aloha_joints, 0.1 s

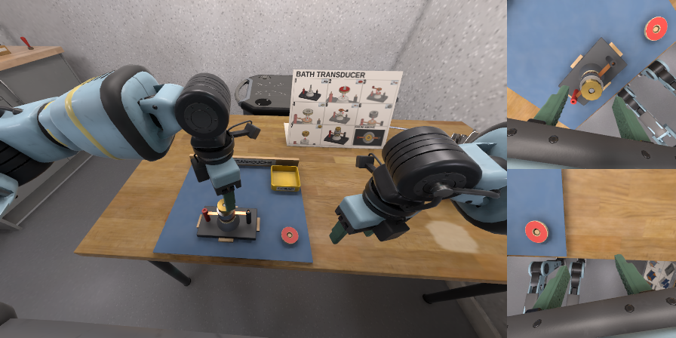R joints 123 52 -86 133 -87 93 -113, 381 -195 121, 0 0 -100, 26 -97 0, 67. L joints 125 29 -83 112 95 -97 24, 444 85 156, 0 0 -100, -87 -50 0, 65. Torso joints 325. Base. Camera 220 4 476, 69 4 -72, 6 -100 0
[2.179, 0.499, -1.441, 1.958, 1.664, -1.693, 0.417, 0.60, 2.145, 0.903, -1.499, 2.327, -1.513, 1.622, -1.979, 0.61, 0.325, 0.000, 0.000, 0.000]

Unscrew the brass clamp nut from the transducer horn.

[2.180, 0.499, -1.441, 1.958, 1.665, -1.693, 0.418, 0.60, 2.145, 0.902, -1.499, 2.327, -1.513, 1.622, -1.977, 0.61, 0.325, 0.000, 0.000, 0.000]
